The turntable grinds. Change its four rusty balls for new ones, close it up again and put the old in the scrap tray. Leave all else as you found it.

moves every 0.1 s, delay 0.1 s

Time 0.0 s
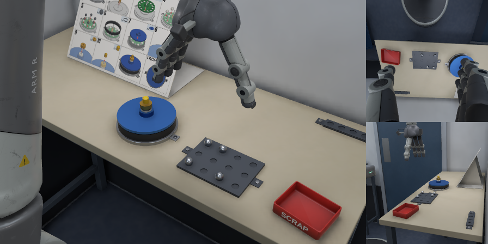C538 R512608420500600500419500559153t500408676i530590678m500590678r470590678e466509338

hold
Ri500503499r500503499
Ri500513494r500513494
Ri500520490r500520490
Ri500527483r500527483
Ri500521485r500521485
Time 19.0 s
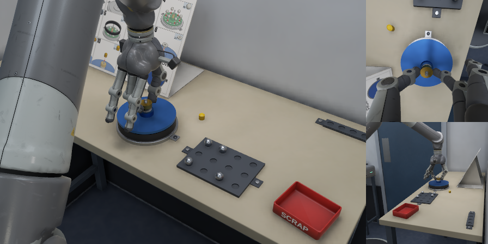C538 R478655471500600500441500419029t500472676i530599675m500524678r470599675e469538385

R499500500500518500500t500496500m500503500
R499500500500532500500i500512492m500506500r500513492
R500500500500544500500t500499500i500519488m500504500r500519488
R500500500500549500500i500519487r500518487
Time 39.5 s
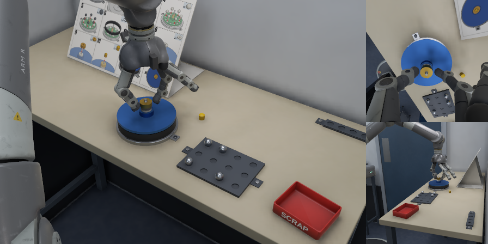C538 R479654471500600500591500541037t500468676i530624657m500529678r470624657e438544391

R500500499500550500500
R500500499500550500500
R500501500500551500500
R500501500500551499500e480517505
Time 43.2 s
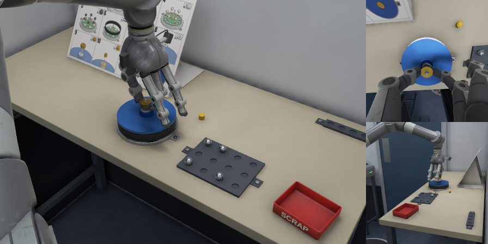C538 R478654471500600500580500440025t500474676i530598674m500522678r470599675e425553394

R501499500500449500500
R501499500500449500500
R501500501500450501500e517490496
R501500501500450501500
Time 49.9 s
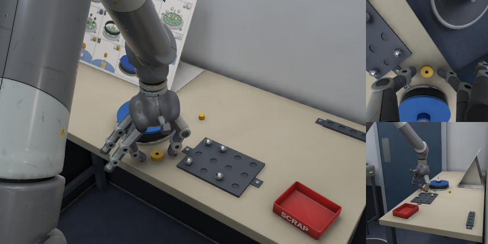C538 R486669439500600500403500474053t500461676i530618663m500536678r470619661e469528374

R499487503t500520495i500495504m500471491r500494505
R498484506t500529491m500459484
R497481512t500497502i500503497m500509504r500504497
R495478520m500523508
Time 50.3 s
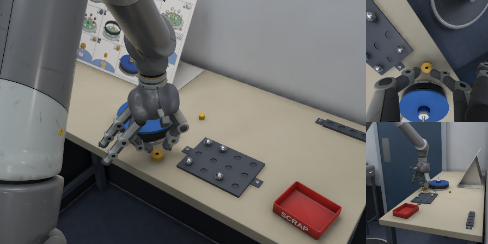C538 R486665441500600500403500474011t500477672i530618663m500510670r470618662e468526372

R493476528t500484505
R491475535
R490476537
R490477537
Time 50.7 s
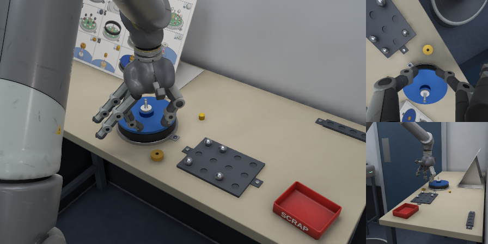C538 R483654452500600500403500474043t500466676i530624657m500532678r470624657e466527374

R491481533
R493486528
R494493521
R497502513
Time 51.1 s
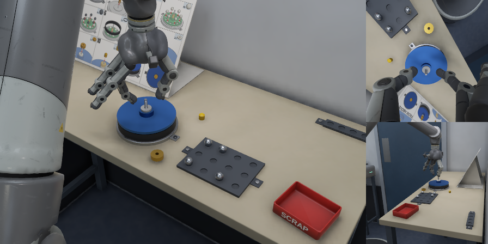C538 R479645467500600500403500474046t500465676i530624657m500533678r470624657e465532380

R499505507
hold
hold
hold
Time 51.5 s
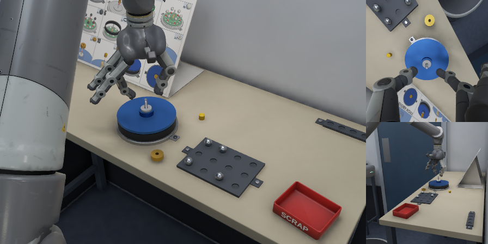C538 R478646471500600500403500474046t500464676i530624657m500533678r470624657e464535383

hold
Rt500499500m500501501
Rt500487502m500513502r500499500
Rt500459501i500498501m500541501r500497501
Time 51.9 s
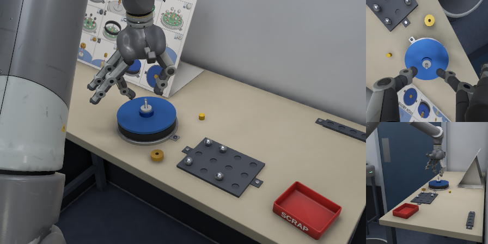C538 R478646471500600500403500474047t500464676i530624657m500534678r470624657e464534383

Rt500432490i500496503m500558495r500497502
Rt500431480i500495502m500559486r500496501
Rm500546482r500497501
Rt500475485m500529484
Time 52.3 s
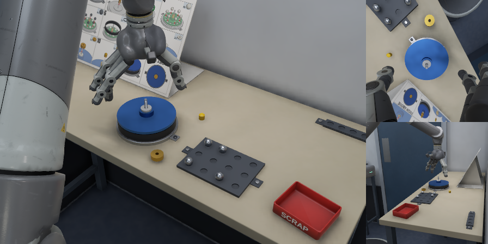C538 R478646471500600500403500474153t500398668i530619660m500597672r470619660e464534383

Rt500488492m500515491
Rt500497498
Rt500499498
Rt500498497
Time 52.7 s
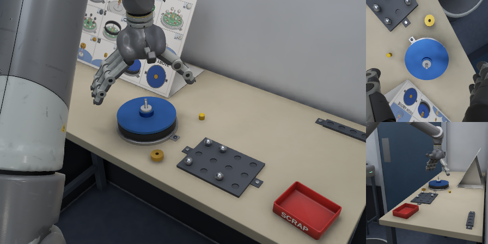C538 R478646471500600500403500474153t500383659i530617661m500619660r470618660e464534383

Rt500505504i500497502m500497502r500497502
R500507500t500511510i500488508m500488508r500488508
R500516500i500487509m500487508r500487509
R500524500t500513510i500489507m500490506r500489507e498509508
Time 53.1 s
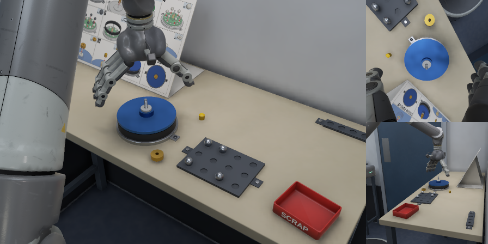C538 R478648471500600500403500474153t500388663i530611665m500612665r470611665e464535383

R500528499i500493505m500492506r500492505
R499527499t500509505i500494504r500494504
R499524500i500495503m500494504r500495503
R500518500t500503502i500494503m500493504r500496503
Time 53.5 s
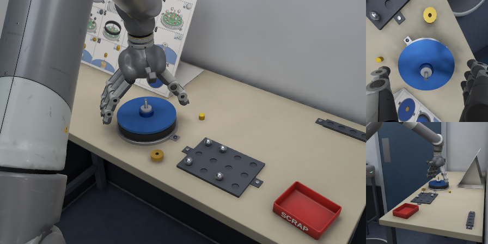C538 R478660471500600500403500474153t500399671i530601672m500603671r470601672e464539387

R500512499t500499500i500499500m500497502r500501500
R500509499t500507504i500496502m500494503r500496502
R500508500t500501501i500502500m500499501r500499501
Rt500510505i500497502m500494503r500494503
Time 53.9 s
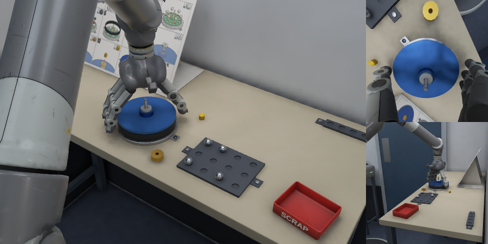C538 R478666471500600500403500474153t500403673i530597674m500597675r470598673e465542389

R499501500t500498499i500499501m500501500r500499501
hold
Rm500502499
Rt500502501i500498501m500495502r500497502
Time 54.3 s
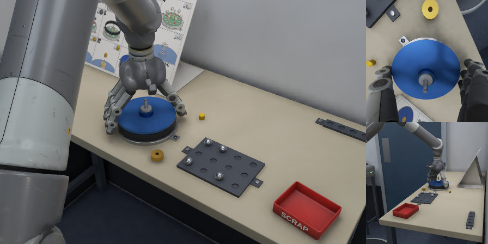C538 R478666471500600500403500474153t500403673i530597675m500596675r470597675e465542390

Rt500505503i500495503m500492503r500494503
Rt500506503m500494503r500494503
Rt500505502i500495503r500494502
Rt500499499i500495501m500494500r500495501
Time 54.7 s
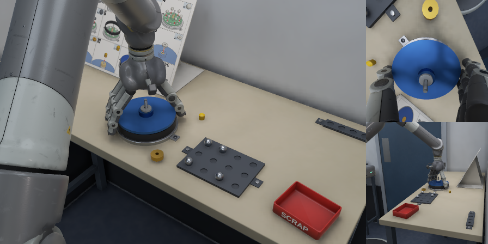C538 R478666471500600500403500474153t500406675i530592677m500590678r470592677e465542390

Ri500494501m500495500r500494501
Ri500495500m500496500r500495500
Ri500496500m500496500r500496500
Ri500496500m500496500r500497500
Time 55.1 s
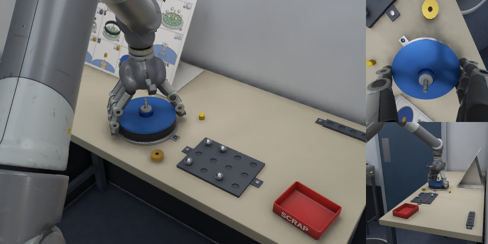C538 R478666471500600500403500474153t500405674i530585678m500584678r470584679e465542390

Ri500496500m500499500r500496500
Ri500496499m500502499
R501500500i500496499m500502500r500497499
Ri500496500r500497499
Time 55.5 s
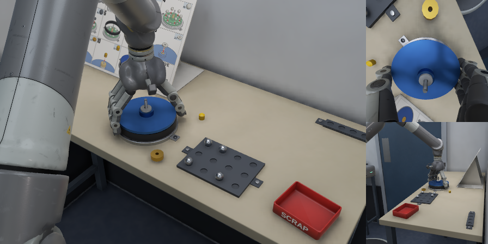C538 R478666471500600500403500474153t500405674i530579678m500583678r470579679e465542390

Ri500495500r500496499
Ri500494500r500499500
Rt500506503i500498501m500498501r500498501
Rt500517507i500494502m500493502r500493502
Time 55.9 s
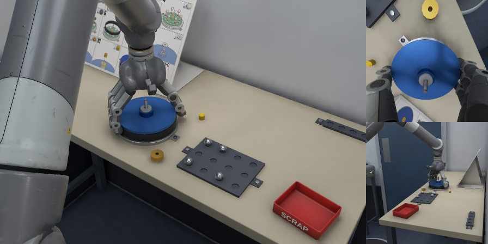C538 R477667471500600500403500474153t500405674i530576678m500584678r470577678e465542390

Rt500527509i500488503m500487503r500487503
Rt500530508i500483502m500484503r500483502
hold
R499498500t500527507
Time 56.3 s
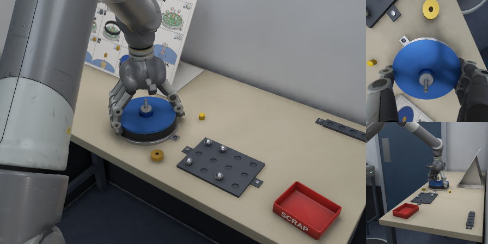C538 R478666471500600500403501474150t500410676i530576678m500582678r470576678e465542390

R500492500
R500486500
R500483500
R500480500
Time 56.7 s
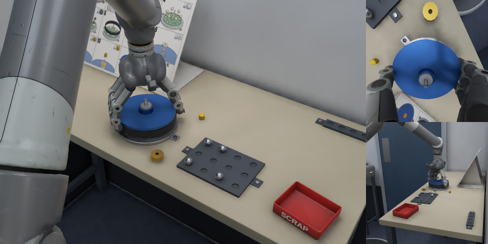C538 R478663471500600500403500474149t500409676i530576678m500582678r470576678e465541389

R500478500
R500476500
R500473499
R500473499
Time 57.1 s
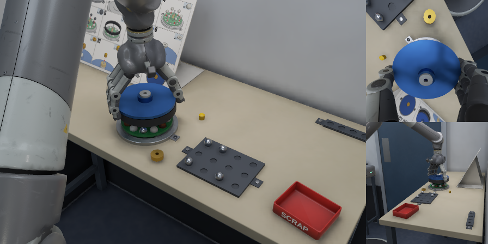C538 R478654471500600500403500474149t500409676i530576678m500582678r470576678e465537385

R501475500
R501483500
R500492500
hold
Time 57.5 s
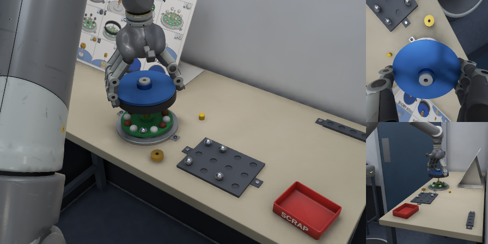C538 R478645471500600500403500474149t500409676i530576678m500582678r470576678e464534382

hold
hold
R500489500
R498480501t500526508i500484503m500485504
R488482505e491498500
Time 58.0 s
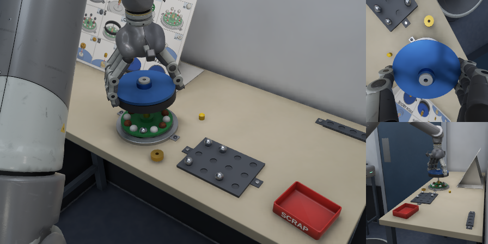C538 R478644471500600500403500474149t500409676i530576678m500582678r470576678e464534382

R476492511
R465506517
R461517519
R459522520
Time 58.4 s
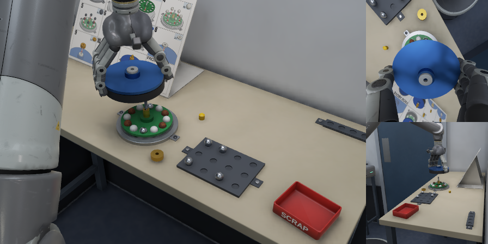C538 R468641476500600500403500474150t500408676i530575679m500581679r470575678e459535384

R458523521
R457523521
R458523520
R463523518
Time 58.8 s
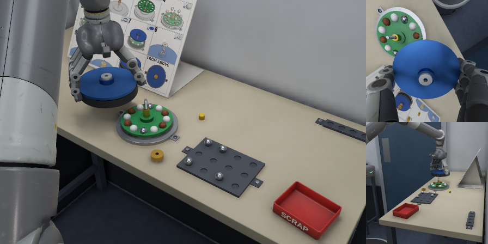C538 R450651485500600499403500474150t500408676i530575679m500581679r470575678e452546393

R469522515
R479521510
R488520506
R496515503
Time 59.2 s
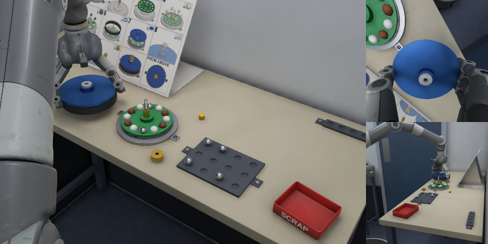C538 R435662492500600499403500474150t500408676i530575679m500581679r470575678e445558400

R499511500t500526507
R500507499
R500505499
hold
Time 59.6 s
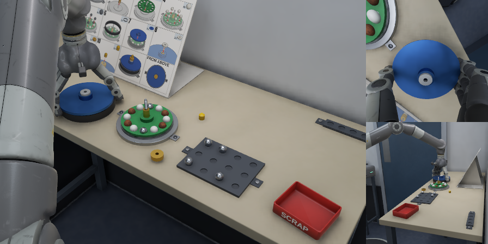C538 R434668492500600500403500474150t500409676i530575679m500581679r470576678e445561402

hold
R501501500t500519506i500489501m500489502r500488502
Rt500506503i500496501m500496501r500496501
Rt500499500i500501500m500501500r500501500
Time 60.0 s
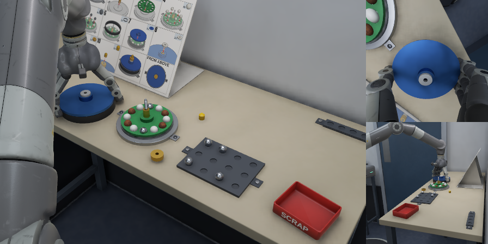C538 R434669493500600500403500474150t500408676i530575679m500581679r470576678e445561402

Rt500498499i500502500m500502500r500502500
Rt500498499i500503500m500503500r500503500
Rt500497498i500504500m500503500r500504500
Rt500488493i500516497m500513496r500520496
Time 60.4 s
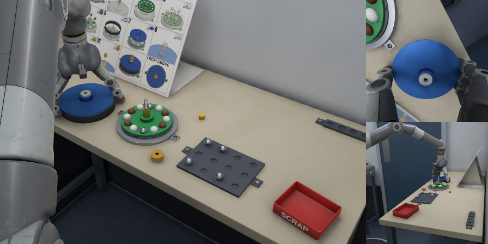C538 R434669493500600500403500474153t500405675i530578678m500584679r470578678e445561402

Rt500489494i500519495m500514495r500520495
Rt500494496i500516495m500511495
Rt500501500
hold
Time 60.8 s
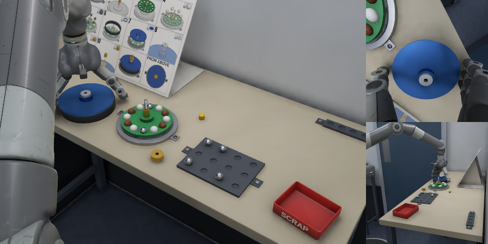C538 R434669493500600500403500474153t500396669i530596674m500598674r470598674e445561402

hold
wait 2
R500498500
R500492500
R500485500e496493497
